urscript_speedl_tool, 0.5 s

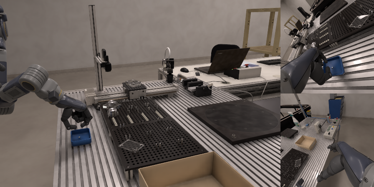R -321 119 502, 54 77 34, 37 14 -92, 96, tips 15 -12 123, 21 106 124, 4 106 125, -13 107 122, -28 104 102. L -236 386 759, 0 100 1, -83 0 -56, 5, tips 17 -33 106, 18 -61 108, 7 -44 74, -10 -40 66, -21 -39 59. Camera 430, -1 32 95, 100 3 0

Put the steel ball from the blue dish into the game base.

speedl(in_tool([0.000, 0.000, 0.000, 0.00, 0.00, 0.00]), a=5) # right
rq_move(0) # right
set_thumb([0.000, 0.000, 0.000]) # right
set_index([0.000, 0.000, 0.000]) # right
set_middle([0.000, 0.000, 0.000]) # right
set_ring([0.000, 0.000, 0.000]) # right
set_little([0.000, 0.000, 0.000]) # right
speedl(in_tool([0.001, 0.001, 0.001, 0.00, 0.01, 1.20]), a=5) # left
rq_move(243) # left
set_thumb([0.000, 0.000, 0.000]) # left
set_index([0.000, 0.000, 0.000]) # left
set_middle([0.000, 0.000, 0.000]) # left
set_ring([0.000, 0.000, 0.000]) # left
set_little([0.000, 0.000, 0.000]) # left
